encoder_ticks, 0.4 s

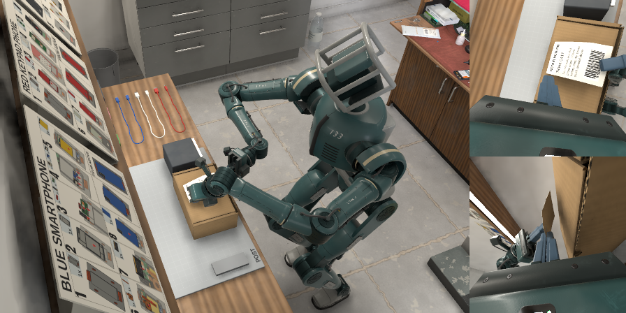R joints 74 33 -90 124 -17 -67 0, 515 0 124, 92 40 0, 0 0 -100, 0. L joints 93 25 -75 71 -84 75 -46, 608 58 137, 26 -47 -85, -96 -5 -27, 0. Torso joints 302. Base. Camera 889 973 1359, -28 -62 -73, -92 38 3
2886,2429,1019,3460,1860,1284,2051,0,3109,2337,1196,2850,1093,2907,1525,0,302,0,0,2048

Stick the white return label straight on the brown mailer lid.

2857,2414,1007,3439,1820,1283,2062,0,3096,2269,1175,2844,1059,2868,1581,0,302,0,0,2048
